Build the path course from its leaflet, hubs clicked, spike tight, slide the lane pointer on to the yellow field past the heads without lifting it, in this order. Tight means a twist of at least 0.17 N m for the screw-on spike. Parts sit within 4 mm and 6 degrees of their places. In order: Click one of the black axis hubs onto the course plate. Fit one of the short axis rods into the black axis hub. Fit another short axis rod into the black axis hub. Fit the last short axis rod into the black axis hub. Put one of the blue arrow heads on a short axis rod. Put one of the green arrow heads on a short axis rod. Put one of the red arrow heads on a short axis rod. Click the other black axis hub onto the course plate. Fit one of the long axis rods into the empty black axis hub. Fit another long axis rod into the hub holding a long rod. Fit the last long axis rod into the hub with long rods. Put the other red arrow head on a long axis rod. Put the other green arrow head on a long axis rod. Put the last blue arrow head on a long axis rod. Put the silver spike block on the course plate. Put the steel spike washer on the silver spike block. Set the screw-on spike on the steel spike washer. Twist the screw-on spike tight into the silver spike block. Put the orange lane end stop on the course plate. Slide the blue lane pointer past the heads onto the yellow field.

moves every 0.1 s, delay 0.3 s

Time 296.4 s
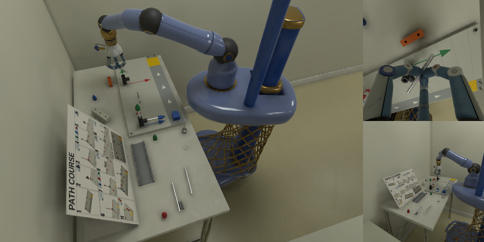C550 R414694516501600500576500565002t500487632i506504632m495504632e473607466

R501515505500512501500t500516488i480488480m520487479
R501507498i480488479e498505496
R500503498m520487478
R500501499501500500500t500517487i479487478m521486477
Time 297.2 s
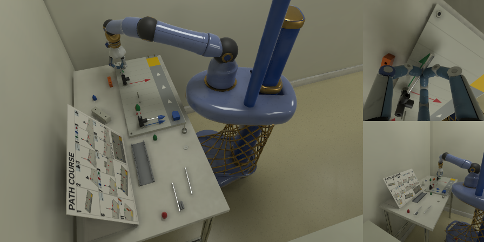C550 R414704525500600501596500528001t500487632i506504632m495504632e469616471

hold
hold
hold
R501500499
R502500497500501500500
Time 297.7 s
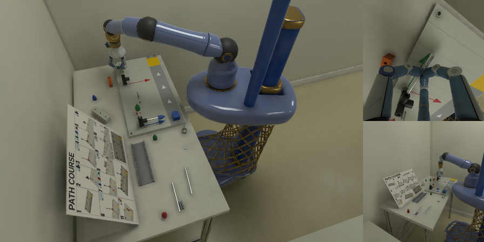C550 R414704525500600500596500528001t500487632i506504632m495504632e469616471

R503500496
R503499495
R502499495
R502499495
R502500495
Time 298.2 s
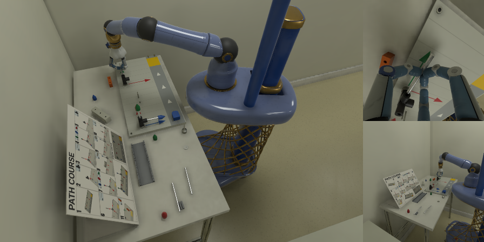C550 R415704524500600500596500527001t500487632i506504632m495504632e470615469

R502500494
R502500492
R500500500500500500500
Rt500518486
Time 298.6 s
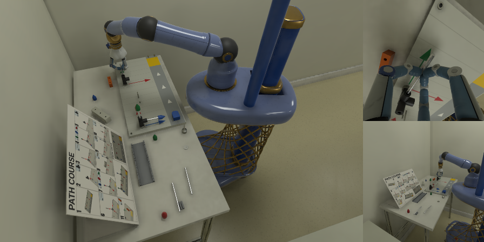C550 R416704523500600501596500527001t500487632i506504632m496504632e470614468

R500500500
hold
hold
hold
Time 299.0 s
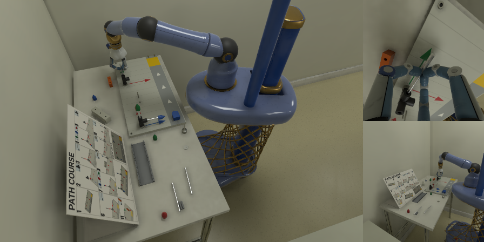C550 R416704523500600501596500527001t500487632i506504632m496504632e470614468

hold
R500500498499500499500
hold
R500500497
hold
R500500498
R500500499
